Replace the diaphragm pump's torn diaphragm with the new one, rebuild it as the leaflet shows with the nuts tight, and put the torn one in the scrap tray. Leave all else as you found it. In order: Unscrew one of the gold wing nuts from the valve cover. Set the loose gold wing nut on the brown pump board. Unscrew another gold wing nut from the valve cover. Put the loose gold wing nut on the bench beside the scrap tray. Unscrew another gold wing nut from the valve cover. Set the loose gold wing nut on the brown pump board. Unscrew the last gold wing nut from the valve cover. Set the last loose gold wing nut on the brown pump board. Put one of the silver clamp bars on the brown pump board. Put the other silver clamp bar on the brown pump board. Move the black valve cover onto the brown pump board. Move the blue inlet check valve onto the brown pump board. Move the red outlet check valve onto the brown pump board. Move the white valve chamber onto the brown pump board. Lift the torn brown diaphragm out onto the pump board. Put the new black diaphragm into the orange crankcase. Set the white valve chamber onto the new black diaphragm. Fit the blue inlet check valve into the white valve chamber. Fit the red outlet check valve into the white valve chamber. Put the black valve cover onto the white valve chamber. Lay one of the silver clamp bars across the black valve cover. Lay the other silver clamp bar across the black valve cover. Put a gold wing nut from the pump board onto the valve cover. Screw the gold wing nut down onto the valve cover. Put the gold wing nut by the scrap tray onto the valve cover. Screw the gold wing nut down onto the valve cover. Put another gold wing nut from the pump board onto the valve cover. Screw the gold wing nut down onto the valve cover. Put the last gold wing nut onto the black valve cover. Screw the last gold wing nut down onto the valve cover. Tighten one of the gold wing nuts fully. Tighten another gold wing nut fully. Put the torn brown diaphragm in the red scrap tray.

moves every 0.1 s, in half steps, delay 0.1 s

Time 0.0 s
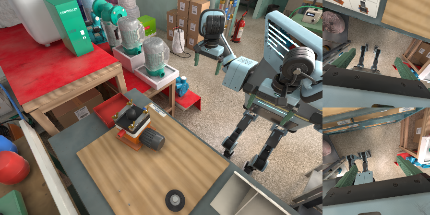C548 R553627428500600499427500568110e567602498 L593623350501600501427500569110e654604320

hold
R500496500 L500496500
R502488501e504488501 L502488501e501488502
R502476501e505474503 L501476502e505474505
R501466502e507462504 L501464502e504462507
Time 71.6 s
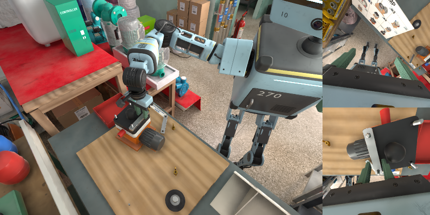C548 R473650373500600500417500556030e500587445 L604576310500600501404500529110e672557321

R501516498500498500500
R500508500
hold
hold
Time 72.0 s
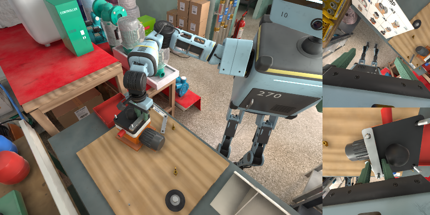C548 R473653373500600500417500556030e500588445 L604576310500600501404500529110e672557321

R500500500500500500470
hold
hold
hold
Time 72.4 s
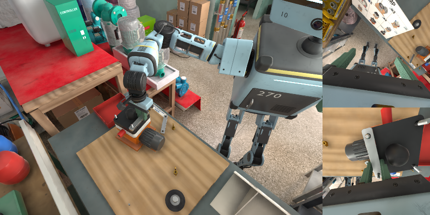C548 R473653373500600500417500556021e500588445 L604576310500600501404500529110e672557321

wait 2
R500480500
R500460500
R502450499
R511454497
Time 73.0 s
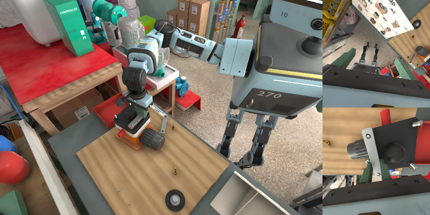C548 R473646373500600500417500556021e501587445 L604576310500600501404500529110e672557321

R530472487
R551496479
R572522472
R584536467
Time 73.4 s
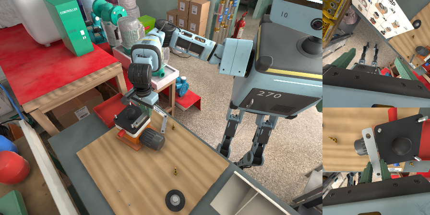C548 R483644368500600500417500556021e500587444 L604576310500600501404500529110e672557321

R586544465500500500500
R587546463
R584548465
R584550465
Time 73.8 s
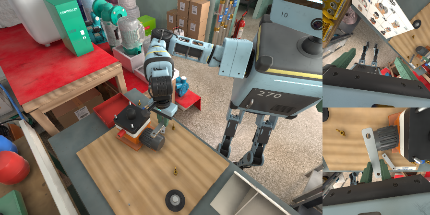C548 R501654361500600500417500556021e496598438 L604576310500600501404500529110e672557321

R582552464e486654444
R582554466e499634435
R582552464499500502500e508604432
R584558467e511582435
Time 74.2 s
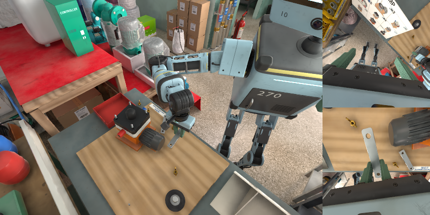C548 R519666353500600500417500556021e495627424 L604576310500600501404500529110e672557321

R580554466e512556439
R579558468e516552440
R577558467e522554442
R574558470e521542446
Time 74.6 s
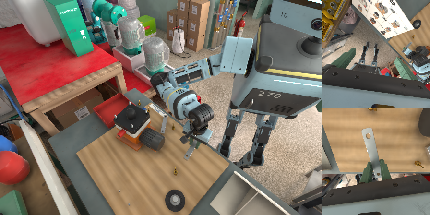C548 R536679346500600500417499556021e499639411 L604576310500600501404500529110e672557322

R561552475e520534456
R545542481
R525532490
R511524497
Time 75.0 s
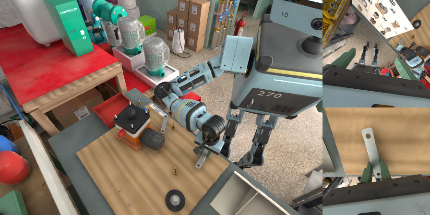C548 R546688342500600500417499556021e503646403 L604576310500600501404500529110e672557321

R502512501
R500504500
hold
hold
R500500500500500500514
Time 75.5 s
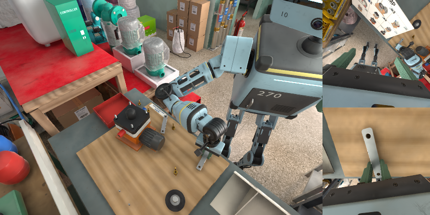C548 R547690342500600500417500556021e503647404 L604576310500600501404500529110e672557321

R500500500500500500509
hold
hold
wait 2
R495466503
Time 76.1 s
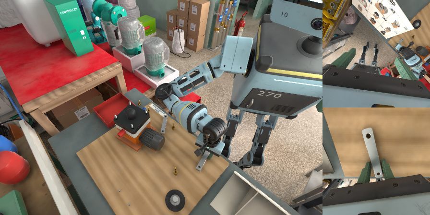C548 R547690342500600500417500556030e503647404 L604576310500600501404500529110e672557321

R486432507500500500532e482462497
R465416513e468432512
R447420521e464420534
R431424527e469424552
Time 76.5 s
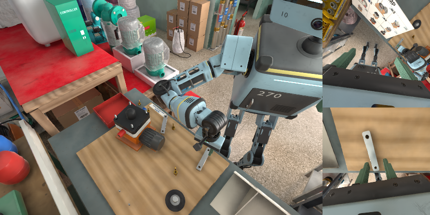C548 R542676343500600500417500556053e497634406 L604576310500600501404500529110e672557321

R424432529e478432558
R421438532
R419442532
R415446531
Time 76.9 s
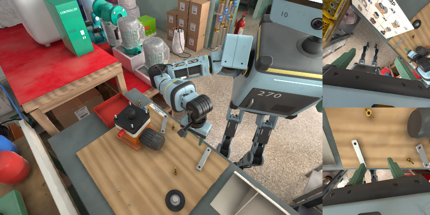C548 R525661350500600500417500556062e494620421 L604576310500600501404500529110e672557321

R413448532
R413450532
R410452534
R410456534
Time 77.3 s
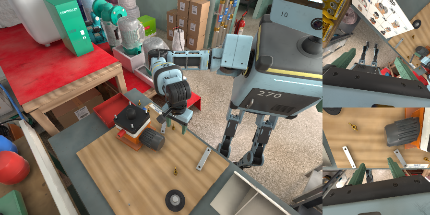C548 R506650357500600500417500556062e494608433 L604576310500600501404500529110e672557321

R408460533
R406462533
R406464535
R406470535
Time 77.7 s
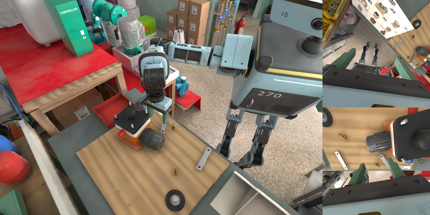C548 R487641365500600500417500556062e496602440 L604576310500600501404500529110e672557321

R403474536
R406484535
R413498530
R438516523
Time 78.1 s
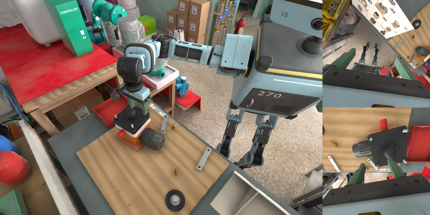C548 R466637373500600500417500556062e497601441 L604576310500600501404500529110e672557321

R463526513
R484520506
hold
hold
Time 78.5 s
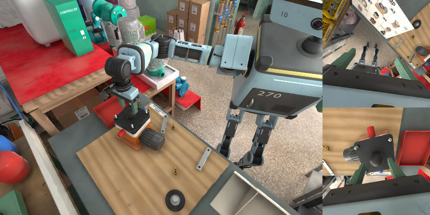C548 R459640376500600500417500556062e497600441 L604576310500600501404500529110e672557321

hold
R501530498
R502556501
R504556501
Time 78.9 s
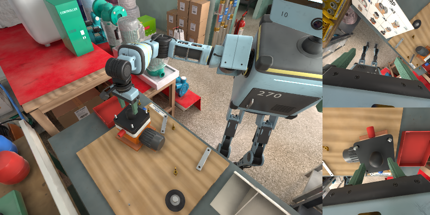C548 R459645375499600500417499556062e497600442 L604576310500600501404500529110e672557321

R502540501498500499500
R500522500
hold
hold
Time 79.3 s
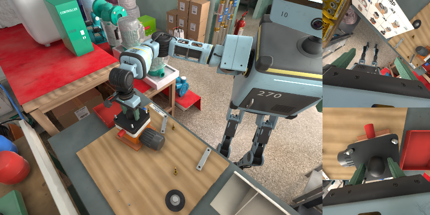C548 R460652376500600500417500556062e497599443 L604576310500600501404500529110e672557321

R502500501500500500460
R500500500500500500460
R500500500500500500460
R500500500500500500460
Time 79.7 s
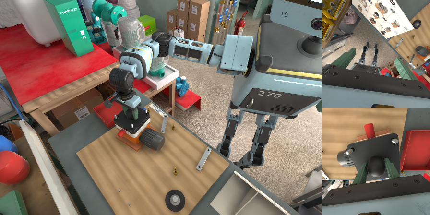C548 R460652376500600500417500556043e497599443 L604576310500600501404500529110e672557321

R501500498500500500490
R501500498500500500490
R500500500500500500490
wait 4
R500480500
R500460500
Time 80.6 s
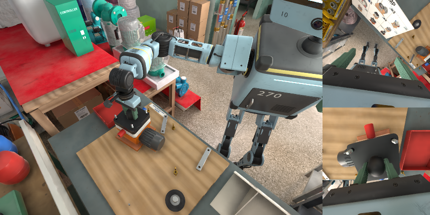C548 R460651376500600500417500556043e497599443 L604576310500600501404500529110e672557321

R500446500
R502444501
R501440498
R499440496
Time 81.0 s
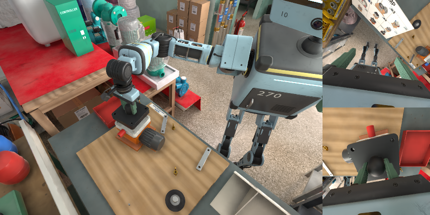C548 R460639375500600500417500556043e497600442 L604576310500600501404500529110e672557321

R501456490
R504478486
R504490485
R504490485
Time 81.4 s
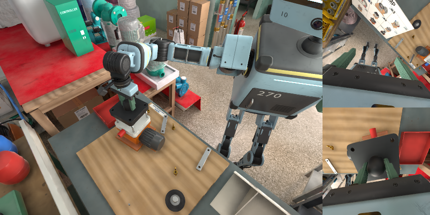C548 R460634373500600500417500556043e495604437 L604576310500600501404500529110e672557321

R504490485
R504490485
R504492485
R504492485e496506484
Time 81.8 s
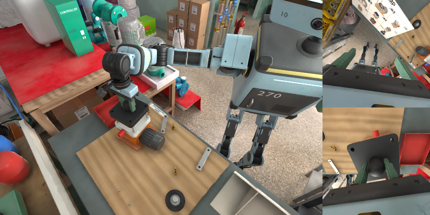C548 R461632370500600500417500556043e494609432 L604576310500600501404500529110e672557321

R504490485e495498486
R508488471e495496474
R514488450e494498455
R516486434e494486447
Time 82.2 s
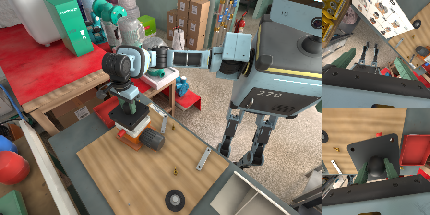C548 R462631363500600500417500556043e493608426 L604576310500600501404500529110e672556321

R518488420e497486433
R521492406e501490419
R524506397
R524518397
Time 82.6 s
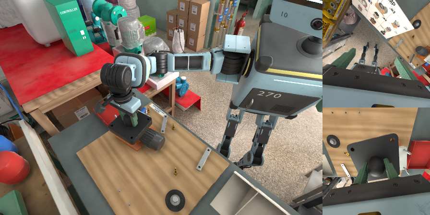C548 R466630344500600500417500556043e493606409 L604576310500600501404500529110e672557322

R522536404
R519552414
R517570428
R514582442
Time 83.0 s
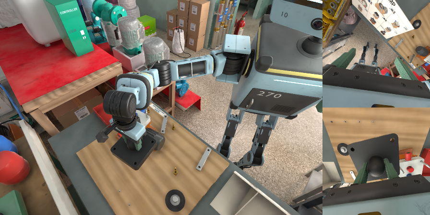C548 R471642325500600500417500556043e496609394 L604576310500600501404500529110e672557321

R510592455
R506598469e506532485
R506600479e505532491
R503602488e505536497
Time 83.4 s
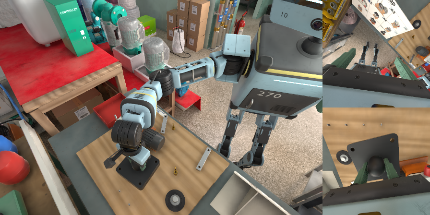C548 R472663317500600500417500556043e498617389 L604576310500600501404500529110e672557321

R502590492e505532497
R501574498e505528497
R501552498e504520499
R500534500e504514501
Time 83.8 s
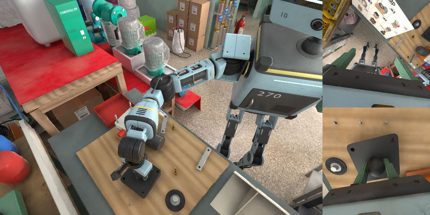C548 R472680316500600500417500556043e499623388 L604576310500600501404500529110e672557322

R499518502e502506501
hold
hold
R502496501500500500519
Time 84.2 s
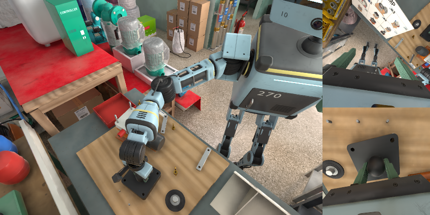C548 R472682316500600500417500556043e499624388 L604576310500600501404500529110e672557321

R502498501
R500500500
hold
hold
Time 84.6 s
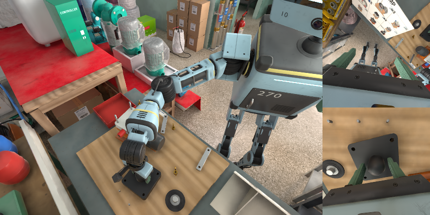C548 R472682316500600500417500556062e499624388 L604576310500600501404500529110e672557321

hold
hold
R500462500
R499424504
R498400514
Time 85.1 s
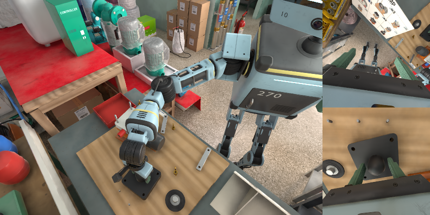C548 R472677316500600500417500556062e499621389 L604576310500600501404500529110e672557321

R497400526500500500478
R494404546
R490414566
R486426583
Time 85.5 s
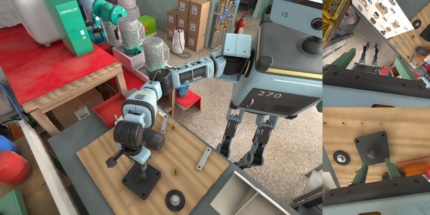C548 R471656323500600500417500556040e495614397 L604576310500600501404500529110e672557321

R485436593
R485448600
R485458602
R484470605
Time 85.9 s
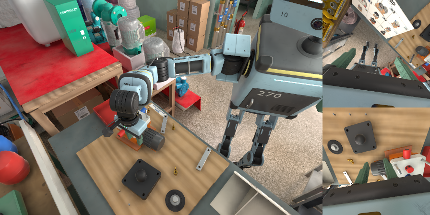C548 R468643343500600499417500556040e493610416 L604576310500600501404500529110e672557321

R483482609
R483496609
R483512607
R487538594e519486590
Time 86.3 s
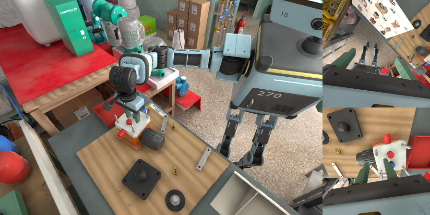C548 R465640366499600499417500556040e495606438 L604576310500600501404500529110e672557321

R488558574
R492560544
R497550520
R501528504
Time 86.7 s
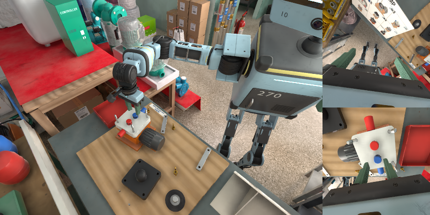C548 R463651380500600500417500556040e499605448 L604576310500600501404500529110e672557321

R500510500
R500500500
hold
R500502500
R500514500
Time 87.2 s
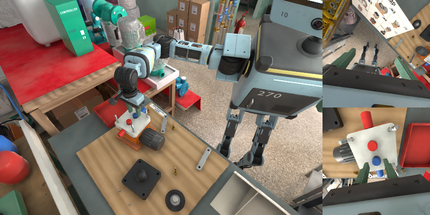C548 R463653380500600500417500556040e499605449 L604576310500600501404500529110e672557321

R500526500501500498500
R500526500
R498520499
R500510500
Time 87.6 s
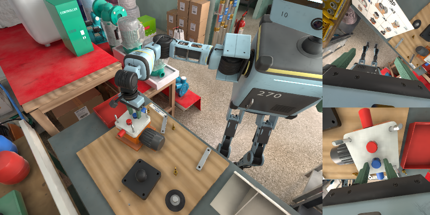C548 R463658380500600500417500556040e499605449 L604576310500600501404500529110e672557321

R500504500
hold
R500500500500500500460
hold
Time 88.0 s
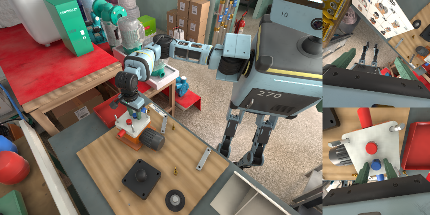C548 R463659380500600500417500556040e499605449 L604576310500600501404500529110e672557321

hold
hold
hold
hold
R501478504500496500500
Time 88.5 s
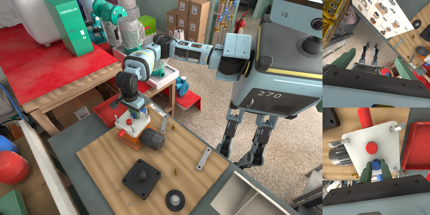C548 R463659380500600500417500556024e499605449 L604576310500600501404500529110e672557321

R508456510500490500500
R527452532500482500500
R545462556500476500500
R557484571500474500500e542486576
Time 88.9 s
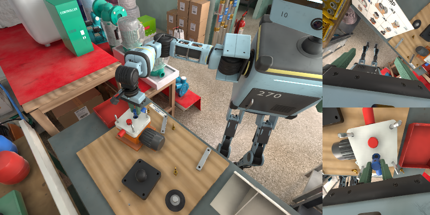C548 R466651385500600500412500548024e502602456 L604576310500600501404500529110e672557321

R564506577500472500500e552494584
R564532577501472498500
R558552570501472498500
R549576557501472498500
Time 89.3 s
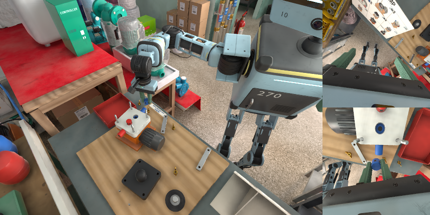C548 R480654401500600500404500529024e514600473 L604576311500600501404500529110e672557321

R538588543498472499500e537502539
R527596530498474499500e521508522
R518598519500474500500e505508505
R509584511500472500500e493506494
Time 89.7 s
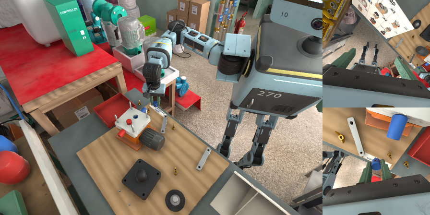C548 R487673410500600500400500509024e519601478 L604576310500600501404500529110e672557321

R505568505500474500500e490508491
R502546501500480500500
R502530501500486500500
R500512500
